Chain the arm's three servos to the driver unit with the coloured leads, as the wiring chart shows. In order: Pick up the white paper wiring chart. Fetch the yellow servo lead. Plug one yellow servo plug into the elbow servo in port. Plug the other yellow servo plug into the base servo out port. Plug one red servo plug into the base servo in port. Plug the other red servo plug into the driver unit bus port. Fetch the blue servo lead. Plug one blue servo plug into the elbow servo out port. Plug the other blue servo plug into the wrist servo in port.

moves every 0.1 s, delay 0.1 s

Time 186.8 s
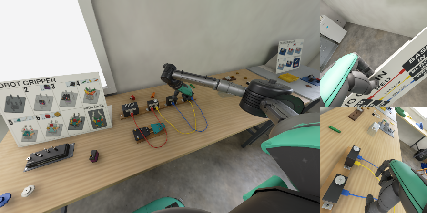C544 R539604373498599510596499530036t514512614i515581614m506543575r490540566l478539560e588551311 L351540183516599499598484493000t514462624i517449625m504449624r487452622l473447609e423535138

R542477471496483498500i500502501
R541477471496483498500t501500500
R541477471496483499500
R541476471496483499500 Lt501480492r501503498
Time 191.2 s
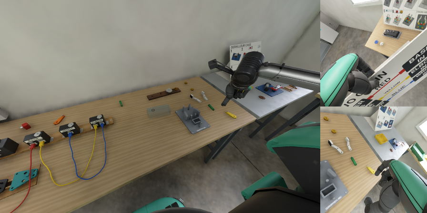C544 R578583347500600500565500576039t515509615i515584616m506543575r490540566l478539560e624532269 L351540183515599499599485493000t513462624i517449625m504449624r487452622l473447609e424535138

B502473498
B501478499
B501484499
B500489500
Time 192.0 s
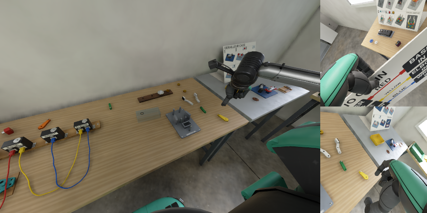C544 R578583347500600500565500576039t515509615i515584616m506543575r490540566l478539560e623532268 L351540183516599499599484493000t513462624i517449625m504449624r487452622l473447609e423535138

hold
hold
L504497514500503500500
L506496528500506500500
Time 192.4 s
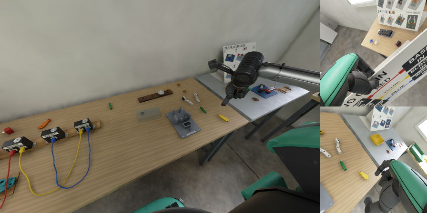C544 R578583347500600500565500576039t515509615i515584616m506543575r490540566l478539560e623532268 L351540184516599499599484493000t513462624i517449625m504449624r487452622l473447609e423535138

L507496540500509500500
L508495546500511500500
L510494549500512500500
L511494549500511500500
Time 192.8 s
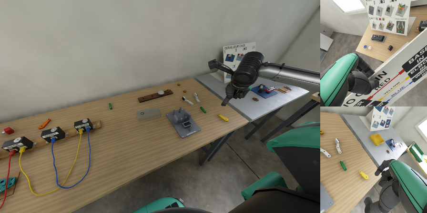C544 R578583347500600500565500576039t515509615i515584616m506543575r490540566l478539560e623532268 L354539200515599497597484479000t513462624i517449625m504449624r487452622l473447609e415532142

L510494548500511500500e478487515
L509494548500511500500e477485518
L510495549500512499500
L510495549501511499500
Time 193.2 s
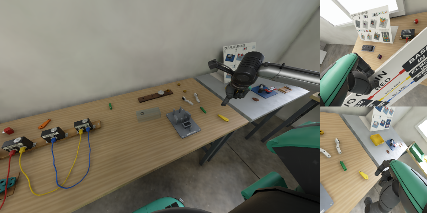C544 R578583347500600500565500576039t515509615i515584616m506543575r490540566l478539560e623532268 L358537220514599494592484464000t513462624i517449625m504449624r487452622l473447609e404527150

L510495548501511500500
L512494547501511500500
L517495546500512500500
L522496543500512500500
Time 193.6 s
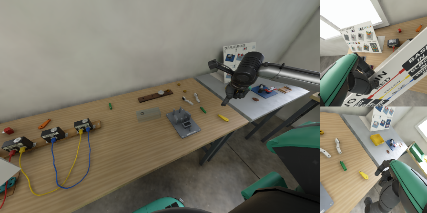C544 R578583347500600500565500576039t515509615i515584616m506543575r490540566l478539560e623532268 L363535240514599492585484450000t513462624i517449625m504449624r487452622l473447609e392527163

L530497538500513500500
L536497533501513500500
L541498527501513500500
L544499523500512500500
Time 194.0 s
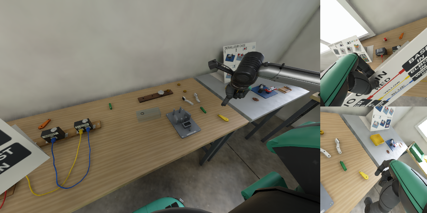C544 R578583347500600500565500576039t515509615i515584616m506543575r490540566l478539560e623532268 L375534256512599490574484435000t513462624i517449625m504449624r487452622l473447609e385529175

L545500521500512500500
L545500521500512499500
L545499521500512499500e489507538
L545499521500512499500e490504542
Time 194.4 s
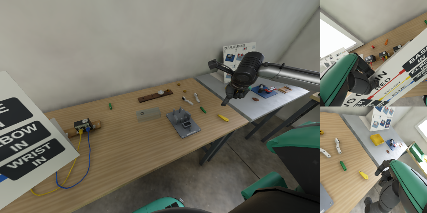C544 R578583347500600500565500576039t515509615i515584616m506543575r490540566l478539560e623531268 L393534265510599488562484423000t513462624i517449625m504449624r487452622l473447609e379533189

L545499521500512500500e493501543
L545501521500512500500e496497541
L545500521500512499500e499490537
L545500521500512499500e501484533
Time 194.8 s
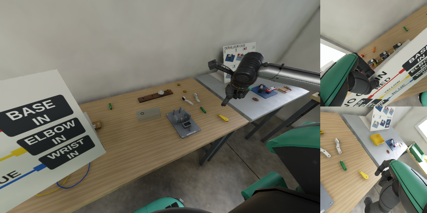C544 R578583346500600500565500576039t515509615i515584616m506543575r490540566l478539560e623532268 L412535273507599486548484414000t513462624i517449625m504449624r487452622l473447609e378531205

Re500499500 L544503520500513500500e503485530
L542509518500512500500
L534522515500509499500
L524535512501505499500
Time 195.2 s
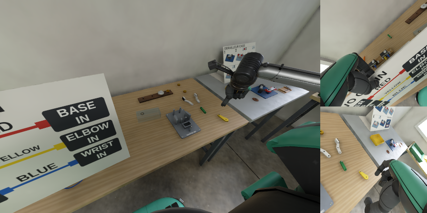C544 R578583347500600500565500576039t515509615i515584616m506543575r490540566l478539560e623532268 L429538282504599484533484407000t513462624i517449625m504449624r487452622l473447609e379528218

L511544506
L503545501
L500536499
L500524499
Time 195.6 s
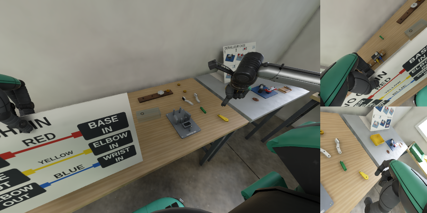C544 R578583347500600500565500576039t515509615i515584616m506543575r490540566l478539560e623532268 L434556284505599485530484406000t513462624i517449625m504449624r487452622l473447609e378534215

L500511500500500500500
hold
L500499500
hold
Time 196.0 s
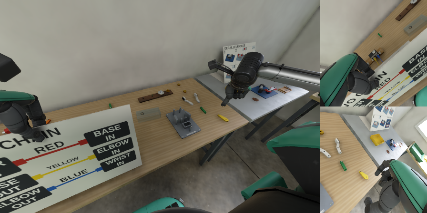C544 R578583347500600500565500576039t515509615i515584616m506543575r490540566l478539560e623532268 L434560284505599485530484406000t513462624i517449625m504449624r487452622l473447609e378536214

hold
hold
L500500500
L500501500
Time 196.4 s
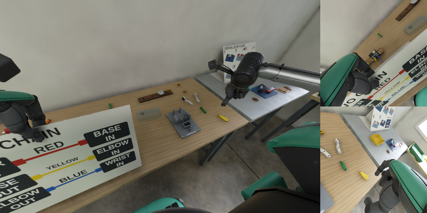C544 R578583347500600500565500576039t515509615i515584616m506543575r490540566l478539560e623532268 L434560284505599485530484406000t513462624i517449625m504449624r487452622l473447609e378536214

L500503499
L500503499
L500504500
L500504500
